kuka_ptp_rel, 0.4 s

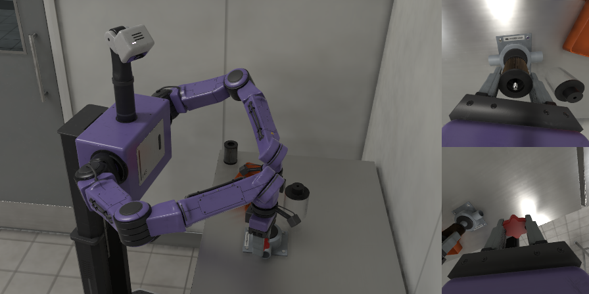R joints 106 44 87 82 -37 -123 -94, 566 -239 242, 0 0 -100, -7 -100 0, 42. L joints 115 15 63 83 -37 -89 83, 525 27 159, 0 0 -100, 5 100 0, 57. Torso joints 818. Base. Camera 776 -1259 1238, -26 80 -55, 95 32 2

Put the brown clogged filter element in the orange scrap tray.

R: PTP_REL {A1 0.01, A2 0.04, A3 0.00, A4 0.07, A5 0.00, A6 0.01, A7 0.02}
R: GRIP(32.0)
L: PTP_REL {A1 2.87, A2 -0.11, A3 0.58, A4 -0.93, A5 3.85, A6 -3.09, A7 0.16}
L: GRIP(47.4)
